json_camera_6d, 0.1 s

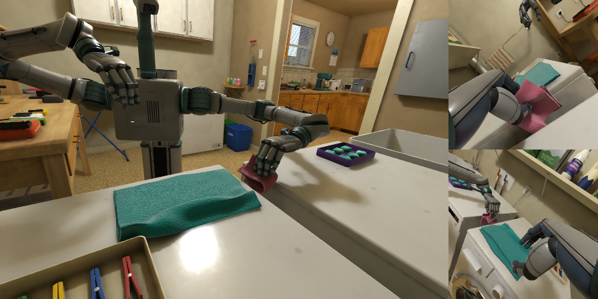R -247 -124 522, 23 93 29, 80 -1 -60, 36, tips 15 22 122, 21 73 123, 4 73 123, -13 74 120, -28 75 108. L 101 58 571, -47 88 4, 71 35 61, 5, tips 19 -38 120, 20 -59 122, 2 -57 124, -13 -51 120, -28 -50 106. Camera 284, 5 -93 -35
{"right": {"position": [-0.247, -0.124, 0.522], "rotation": [0.556, -0.370, 0.745, 0.799, -0.012, -0.602], "gripper": 0.036, "thumb": [0.015, 0.022, 0.122], "index": [0.021, 0.073, 0.123], "middle": [0.004, 0.073, 0.123], "ring": [-0.013, 0.074, 0.120], "little": [-0.028, 0.075, 0.108]}, "left": {"position": [0.101, 0.058, 0.571], "rotation": [-0.523, -0.320, 0.790, 0.709, 0.351, 0.611], "gripper": 0.005, "thumb": [0.019, -0.038, 0.120], "index": [0.020, -0.059, 0.122], "middle": [0.002, -0.057, 0.124], "ring": [-0.013, -0.051, 0.120], "little": [-0.028, -0.050, 0.106]}}

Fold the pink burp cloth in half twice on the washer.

{"right": {"position": [-0.247, -0.124, 0.522], "rotation": [0.556, -0.370, 0.745, 0.798, -0.013, -0.602], "gripper": 0.036, "thumb": [0.015, 0.021, 0.122], "index": [0.021, 0.074, 0.123], "middle": [0.004, 0.073, 0.122], "ring": [-0.013, 0.074, 0.120], "little": [-0.028, 0.075, 0.108]}, "left": {"position": [0.114, 0.057, 0.579], "rotation": [-0.523, -0.320, 0.790, 0.715, 0.341, 0.611], "gripper": 0.000, "thumb": [0.021, -0.073, 0.099], "index": [0.020, -0.032, 0.111], "middle": [0.005, -0.043, 0.117], "ring": [-0.013, -0.049, 0.120], "little": [-0.028, -0.050, 0.106]}}
